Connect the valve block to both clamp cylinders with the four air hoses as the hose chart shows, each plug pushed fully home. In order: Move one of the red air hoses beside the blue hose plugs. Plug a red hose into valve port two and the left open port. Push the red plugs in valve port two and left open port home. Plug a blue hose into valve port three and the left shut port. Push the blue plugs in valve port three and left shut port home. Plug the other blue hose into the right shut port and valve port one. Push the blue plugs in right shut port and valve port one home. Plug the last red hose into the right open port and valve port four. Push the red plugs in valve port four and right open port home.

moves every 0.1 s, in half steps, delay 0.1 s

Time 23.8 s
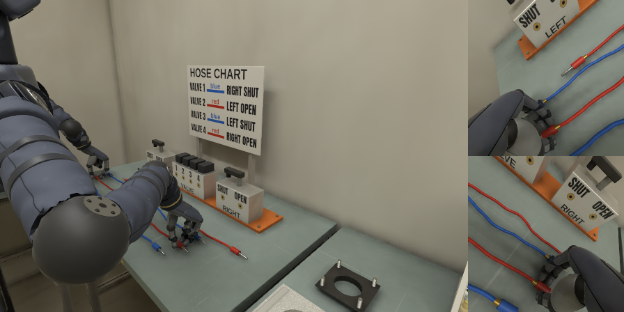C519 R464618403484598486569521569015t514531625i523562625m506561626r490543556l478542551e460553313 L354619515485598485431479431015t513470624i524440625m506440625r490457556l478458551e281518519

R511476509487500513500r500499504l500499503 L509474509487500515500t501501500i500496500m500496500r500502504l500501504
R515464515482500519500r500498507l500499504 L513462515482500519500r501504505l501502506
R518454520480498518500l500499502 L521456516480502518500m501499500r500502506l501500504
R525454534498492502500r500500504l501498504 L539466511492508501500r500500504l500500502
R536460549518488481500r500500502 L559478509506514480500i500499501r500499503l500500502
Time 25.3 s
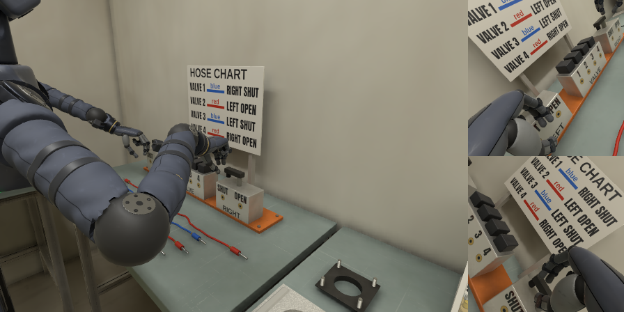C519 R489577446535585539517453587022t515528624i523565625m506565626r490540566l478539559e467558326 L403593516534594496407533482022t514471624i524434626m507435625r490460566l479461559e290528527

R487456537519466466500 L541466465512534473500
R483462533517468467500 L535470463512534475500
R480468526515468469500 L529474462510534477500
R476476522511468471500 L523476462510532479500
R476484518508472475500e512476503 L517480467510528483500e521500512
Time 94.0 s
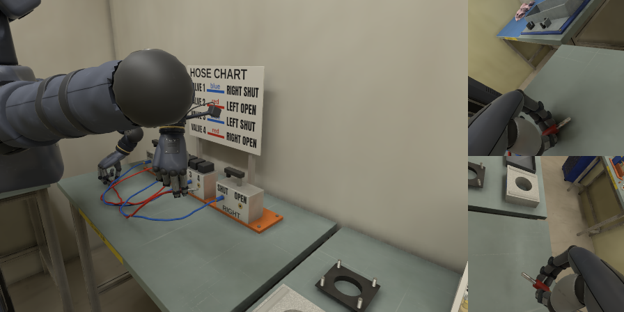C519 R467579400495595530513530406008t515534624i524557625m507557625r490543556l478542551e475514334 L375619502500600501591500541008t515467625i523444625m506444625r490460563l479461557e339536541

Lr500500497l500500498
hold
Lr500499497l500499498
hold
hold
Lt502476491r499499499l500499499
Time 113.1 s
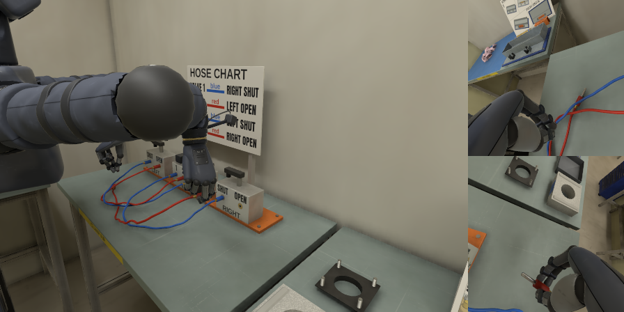C519 R479585408481591536540541418008t515534624i524557625m507557625r490543556l478542551e476518333 L394594474504600499598496482000t516458624i524449625m507450625r490459561l479460555e379525530

R506498495500508498500 L502498498500496500500t500498499i499501499m500500499
R513498487500518496500 L505498494500490502500t499505500i501494500m500493500r500500502l500500502
R520500480501528492500 L507498493500486502500t499512500i501487501m500487500r499500503
R522500476501532492500 L509498491500484502500t499513501i501487501m500486501
R520500480501530492500 L507498493500486502500t500510500i499491500r500500502l500500502
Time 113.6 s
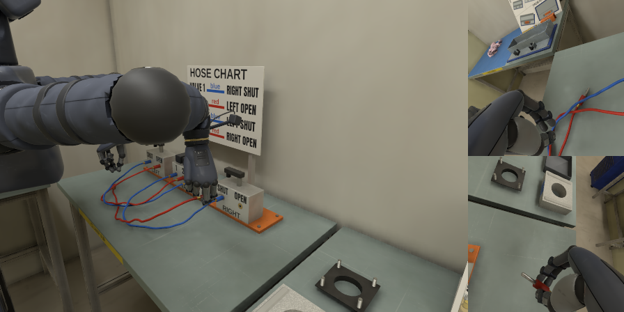C519 R483585404491592539528540413008t515534624i524557625m507557625r490543556l478542551e475519331 L395594472503600499599497490009t515465624i525441626m507441625r490459563l478460557e379525530

R515498485501524494500 L506500495500490500500r500500502
R513500487500520496500 L505500494500490500500
R513500487501520494500 L505498494500490502500r500501501l500501501
R515500485499520494500 L505498494500490502500
R515498485498520496500 L506498495500490500500r500501501l501501501
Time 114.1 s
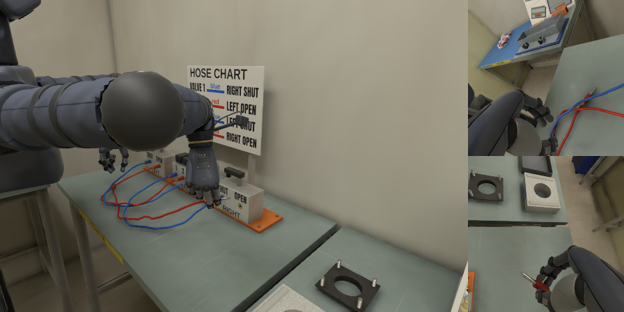C519 R488585400505592540510539408008t515534624i524557625m507557625r490543556l478542551e474520328 L397593471502600500600498501022t515472624i524435626m507434626r490459566l478460559e380525530

R515498487498520496500 L506498495500490500500
R515500487499520494500 L505498494500490500500
R517500485499520494500 L506500495500490500500
R519498484498520496500 L509500493500488502500
R519498484498520496500 L509498491500488502500
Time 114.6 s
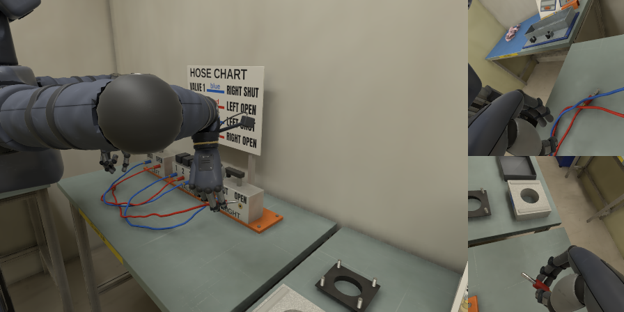C519 R493585396516592536494538407008t515534624i524557625m507557625r490543556l478542551e473520327 L399593469502600500599498511022t515472624i524435626m507434626r490460566l479461560e380526530

R522498482499520494500 L509498491500486500500
R534498475499526492500e496498496 L513500487500480500500
R547496466497532492500e496494496 L520500482500474502500
R555496463495532492500 L524498478500472502500
R558496461495528494500 L528498476500470500500
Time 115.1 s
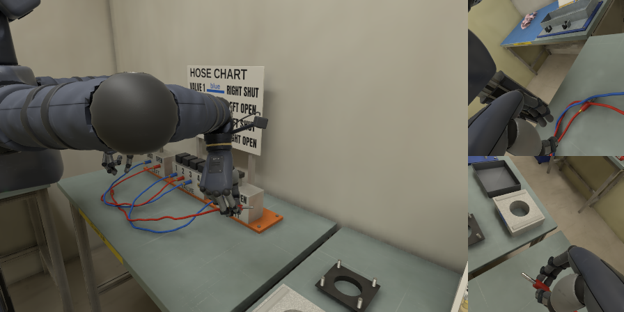C519 R505584388532591527472536411008t515534624i524557625m507557625r490543556l478542551e472520325 L403593465500600500595500532022t515472624i524435626m507434626r490460566l479461560e382527528

R558494461497522494500 L528500476500472500500
R558492461497518494500 L528500476498472500500
R557492463497516494500 L526500474498474500500
R559492463497514494500 L526500474500476500500
R559490463496512496500 L528500476500478498500
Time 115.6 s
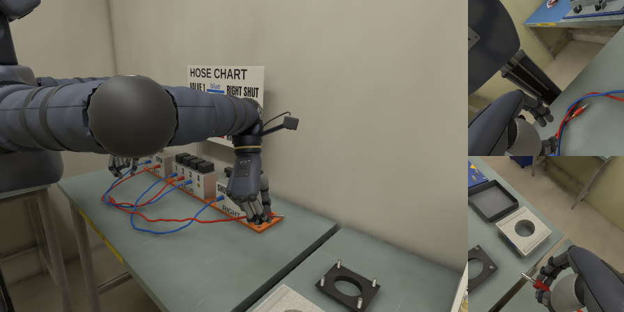C519 R520583378540590518459535416008t515534624i524557625m507557625r490543556l478542551e472521325 L410593458499600500585501553022t515472624i524435626m507434626r490460566l479461560e385528527

R559490463496510496500 L530500477500480498500
R557488463497508494500 L528500476500482500500
R558486461497506494500e503490508 L526500474500484500500
R558486461497504494500 L526502474500486500500
R557482463497504494500 L528502476500486500500
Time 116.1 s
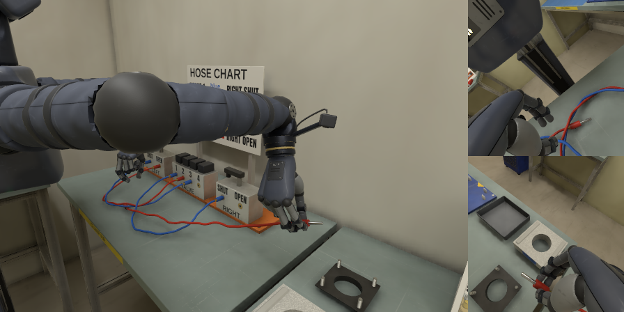C519 R536580367545589512454534418008t515534624i524557625m507557625r490543556l478542551e473520326 L418593452499600501574500567022t515472624i524435626m507434626r490460566l479461560e389528523

R557484463497502494500 L528500476498486498500
R557484465497502494500 L526500476498488498500
R549486468496502496500 L524500480500490500500
R540488475496502496500 L519500484500492500500
R523494484 L511500491
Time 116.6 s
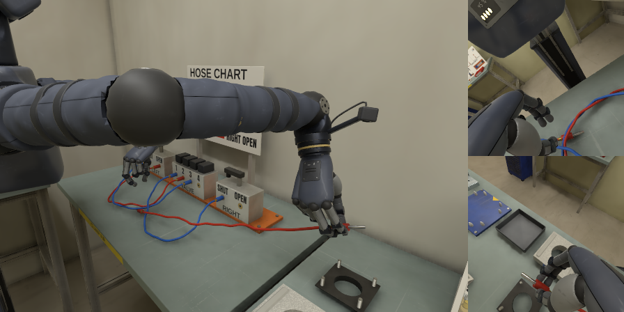C519 R551576357548587509453534418008t515534624i524557625m507557625r490543556l478542551e475519330 L425593445499600500566500575022t515472624i524435626m507434626r490460566l479461560e394529519

R506496497500500498500
hold
hold
R498500500
hold
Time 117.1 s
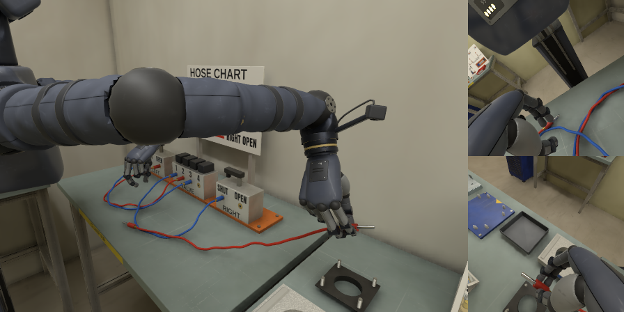C519 R553575356550586508454534418008t515534624i524557625m507557625r490543556l478542551e475519331 L426593445500600500565500576022t515472624i524435626m507434626r490460566l479461560e395530518

hold
hold
hold
R504492496500500498500 L512502481500496500500
R509482493498502496500 L524504460500492500500
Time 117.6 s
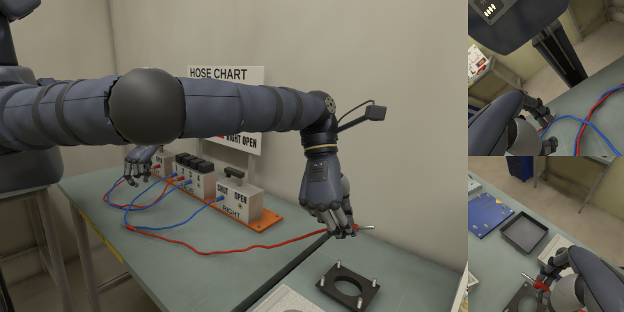C519 R553574356550586508454535418008t515534624i524557625m507557625r490543556l478542551e475519331 L427593443500600500564500577022t515472624i524435626m507434626r490460566l479461560e396530517

R513478489t504520493i498491497 L531506444500490500500
R515476487496502496500 L533506439500488500500
R515474487497502494500 L533508439500488500500
R513472489497502494500 L533510441500488498500
R513472489497502494500 L533514441500488498500
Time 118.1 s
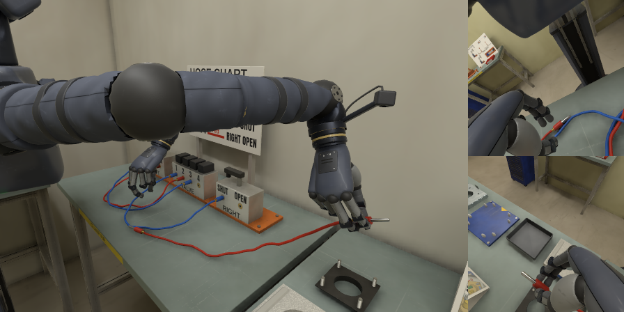C519 R557569353554584505454535418008t516534624i524558626m507557625r490543556l478542551e475518331 L435595429499600500557500582022t515472624i524435626m507434626r490460566l479461560e404531508

R515472487497504494500 L533520443500488500500
R517470485497504494500 L531528444500490500500e522544456
R517470487497502494500 L529534448498490498500e516566459
R513472491497502494500 L524534458498492498500e509560465
R509476493497502494500t502520493i498490496 L517528469500494498500e505548470
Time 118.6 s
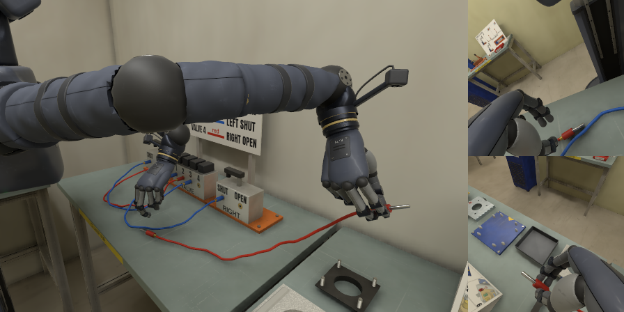C519 R562561349558581501454535418008t516534624i524558626m507557625r490543556l478542551e475515333 L444602414499600500548500588022t515472624i524435626m507434626r490460566l479461560e411540495

R505486494 L508516483e501528484
L503506494
hold
hold
hold
hold
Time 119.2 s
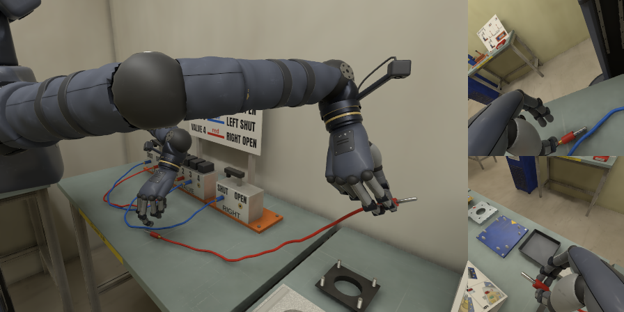C519 R563558348560580500454535418008t516534624i525557625m507557625r490543556l478542551e475514333 L446605410500600500546500589022t515472624i524435626m507434626r490460566l479461560e412547491

R502484498498502498500 L516506495e504516482
R506470495496502496500 L533512489500502500500e507528464
R506466495496502496500 L535514485500504500500e510520459
R505472494498502496500 L531512487500504500500e511510461
R502482498498502496500 L519506494
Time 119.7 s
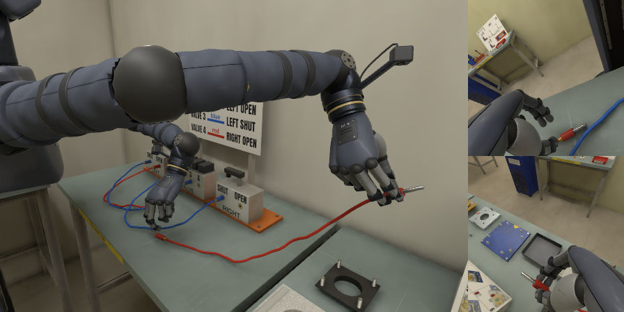C519 R564552347562578497454534418008t516534624i525557625m507557625r490543556l478542551e475513334 L452608408500600500548500588022t515472624i524435626m507434626r490460566l479461560e413551485

hold
hold
R500498502
hold
L500500498
